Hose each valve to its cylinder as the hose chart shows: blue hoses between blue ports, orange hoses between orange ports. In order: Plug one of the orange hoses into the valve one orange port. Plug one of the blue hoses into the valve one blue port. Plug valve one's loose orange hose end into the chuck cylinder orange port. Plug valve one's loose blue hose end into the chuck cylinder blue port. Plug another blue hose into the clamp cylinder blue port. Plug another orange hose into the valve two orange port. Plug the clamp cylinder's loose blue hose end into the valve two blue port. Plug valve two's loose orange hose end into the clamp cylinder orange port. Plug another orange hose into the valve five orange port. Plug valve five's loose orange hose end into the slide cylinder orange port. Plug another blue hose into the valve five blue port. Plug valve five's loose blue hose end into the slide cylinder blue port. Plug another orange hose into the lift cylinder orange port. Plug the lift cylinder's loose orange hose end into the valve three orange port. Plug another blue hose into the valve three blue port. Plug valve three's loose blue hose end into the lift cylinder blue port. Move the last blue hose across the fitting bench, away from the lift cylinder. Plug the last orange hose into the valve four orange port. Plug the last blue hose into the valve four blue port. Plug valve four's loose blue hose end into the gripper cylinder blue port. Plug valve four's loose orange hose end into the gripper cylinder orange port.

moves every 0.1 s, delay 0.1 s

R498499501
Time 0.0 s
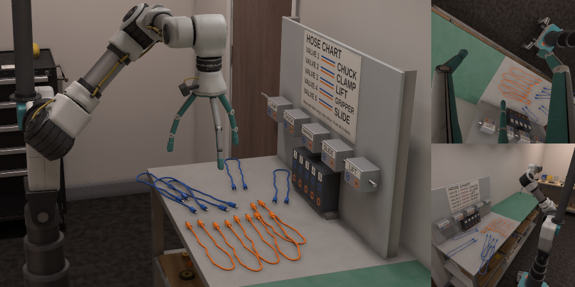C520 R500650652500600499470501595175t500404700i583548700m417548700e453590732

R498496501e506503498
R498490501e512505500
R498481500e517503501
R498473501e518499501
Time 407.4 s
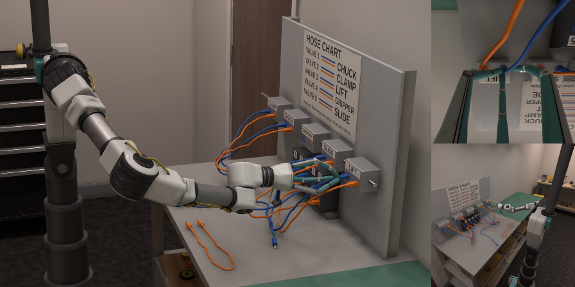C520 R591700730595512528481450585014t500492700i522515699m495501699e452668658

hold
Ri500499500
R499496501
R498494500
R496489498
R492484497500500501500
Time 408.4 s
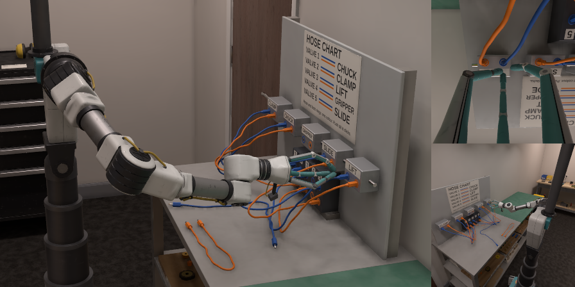C520 R587695729594516529482450585014t500493700i523513699m495503700e451661653

R455492515490490521500
R454497516488488522500
R454501517485485521500
R454503519482480519500
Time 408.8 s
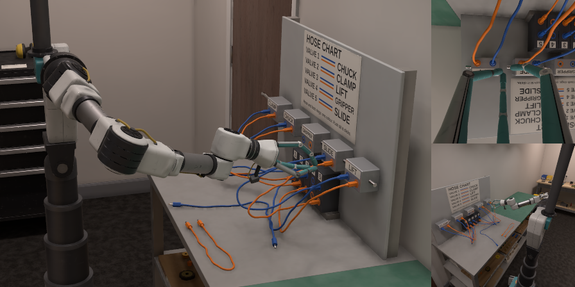C520 R573693734585540535485455588014t500493700i523513699m495503700e447646647

R454505520481475517500
R455506521480470514500
R457507521481466512500
R459507522482464509500
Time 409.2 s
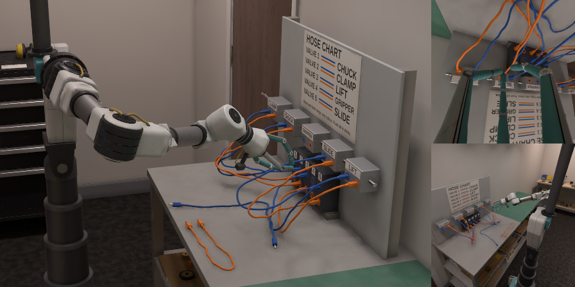C520 R557696741564563544469469590014t500493700i523513699m495503700e446638645

R461507522484463508500
R463508522485462506500
R464509523486461505500
R464510524486461504500e526496517
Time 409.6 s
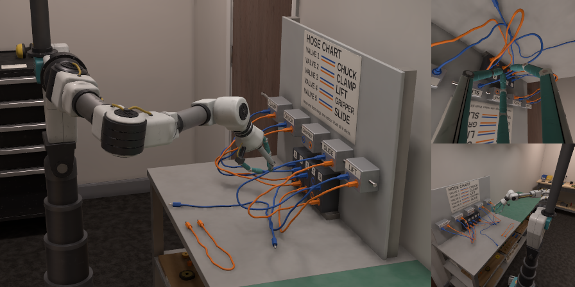C520 R542700748536578551435482574014t500493700i523513699m495503700e450636647

R464511525487461503500e527498519
R463513526487461503500
R462515528488462503500
R460517531489463503500
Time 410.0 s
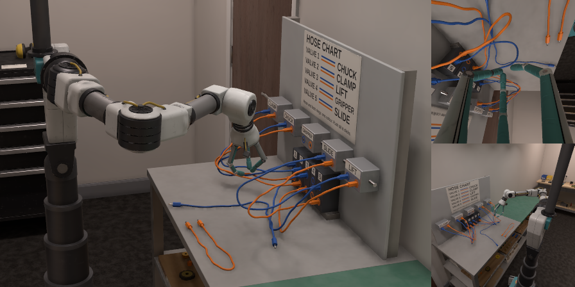C520 R528705756509587549409488539014t500493700i523513699m495503700e459635653

R459519532490466503500
R458521533490469504500
R458522534491474504500
R459523534491478504500e528507535
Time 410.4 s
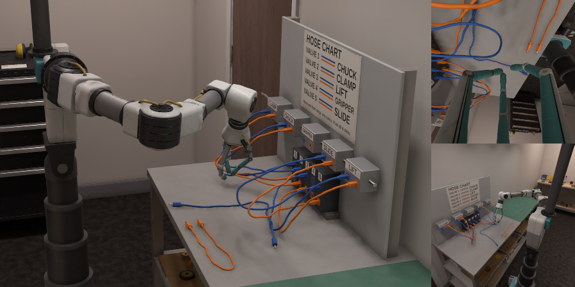C520 R513712766488592537401487500014t500493700i523513699m495503700e470638664

R460524535492482504500
R461524535492485504500
R461526535492488503500
R462526535492491502500
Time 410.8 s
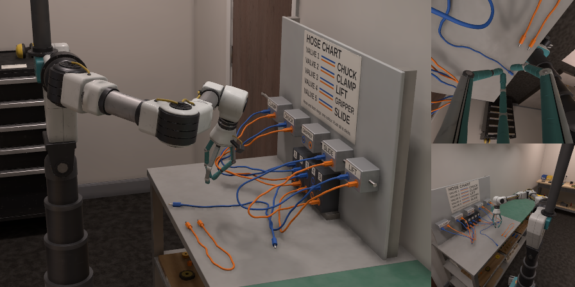C520 R499720777476594523404480479014t500493700i523513699m495503700e480641677

R463527534493493501500
R464527533494494500500e515514537
R468527530495495499500
R475527524495496499500
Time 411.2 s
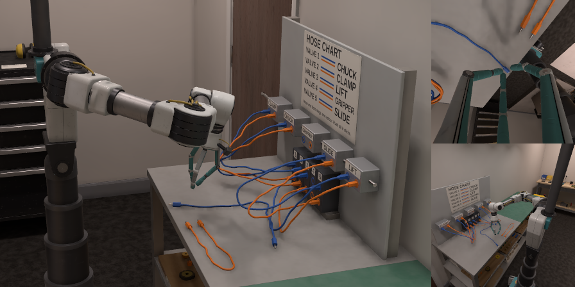C520 R486730788472595512407476471014t500493700i523513699m495503700e487646691

R483524516496497499500
R491519508498498499500
R496511503
hold
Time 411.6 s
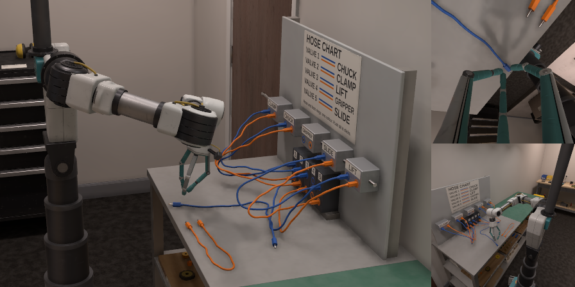C520 R480739794472596506408475468014t500493700i523513699m495503700e489651701

hold
hold
hold
hold
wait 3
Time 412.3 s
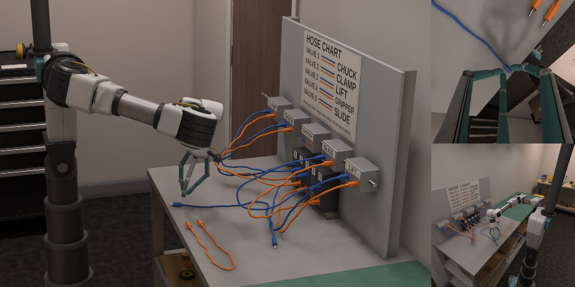C520 R479740794473596506408476468014t500493700i523513699m495503700e489652701

R499500501
R499501500
hold
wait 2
R498503502500497499500
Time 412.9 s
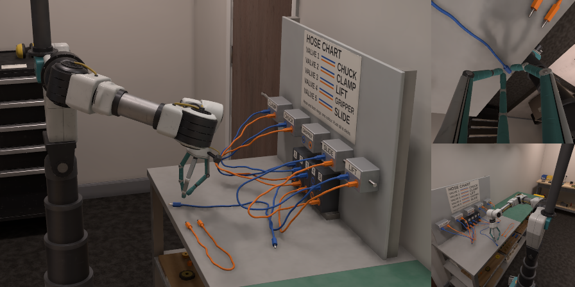C520 R480741794473596506408476468014t500493700i523513699m495503700e489652701

R498509503499494499500
R499517504499492499500
R499522505500491500500
R499522504500493500500
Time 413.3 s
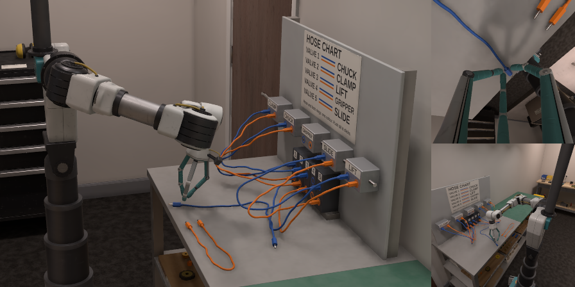C520 R480745795473596503410476462014t500493700i523513699m495503700e490653703

R499519502500495500500
R499513501
R499508501
R499504501
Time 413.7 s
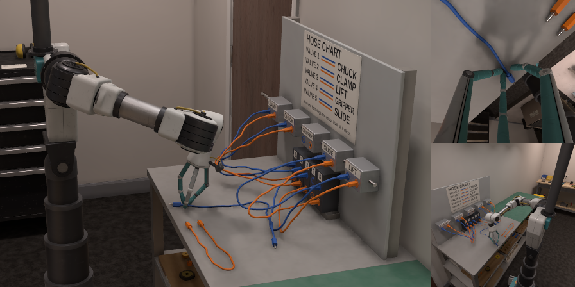C520 R480751795473596502413476457014t500493699i523513699m495503700e489657706

hold
R498502500t500499502
Rt500498502
Rt500496503
Rt500497502i492495501m505496496
Rt500503498i485491495
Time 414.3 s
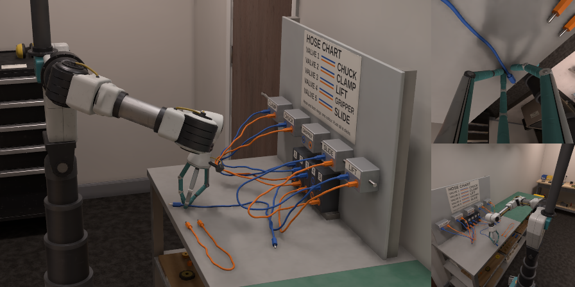C520 R480751795473596502413477457013t500495700i523513699m494504700e489657706

Rt500506496i485491495m505496497
Rt500508495i485492494
Rt500511495i487492495
Rt500509497i487492495
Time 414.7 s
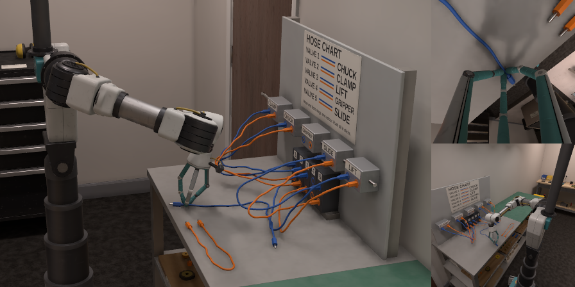C520 R480752795473596502413476457002t500496698i511506696m496504698e489657706

Rt500505499i487492495
Rt500503500
Rt500505499
Rt500508499i487492495
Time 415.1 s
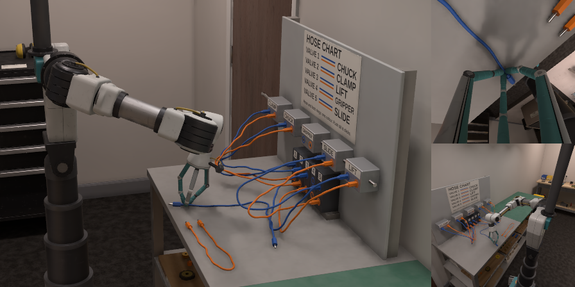C520 R480751795473596502413476457002t500496698i510506697m495504698e489657706

Rt500510498
Rt500512497
Rt500512496i486491494
Rt500513494
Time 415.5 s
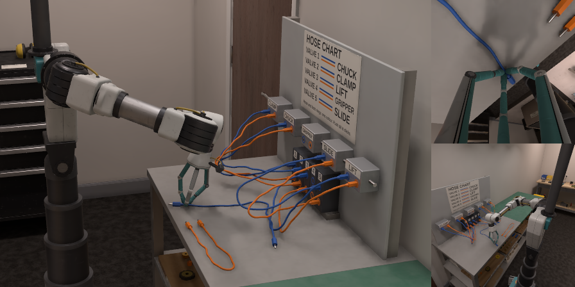C520 R480751795473596502413477457002t500498699i510508697m495505698e489657706

Rt500511494
R497501500t500508495
R495498501500502500500t500503498
R492496504500504500500t500502500
